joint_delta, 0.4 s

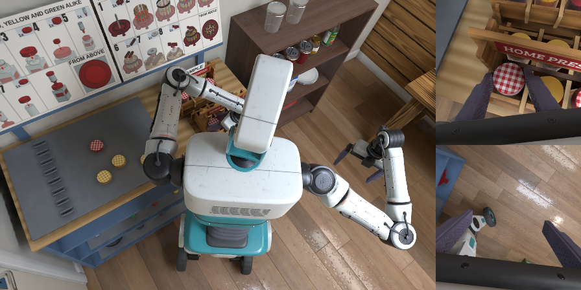R joints -60 56 83 132 -90 114 -140, 190 -484 1007, 0 0 -100, -50 -86 0, 128. L joints 99 1 -112 101 82 -97 157, 418 72 929, 28 47 -84, 85 -53 -1, 57. Torso joints 398. Base. Camera -311 116 2054, 48 -5 -88, 4 -100 8

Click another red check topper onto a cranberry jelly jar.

R500500500500500500500500 L495496497494495502500491 B500500500
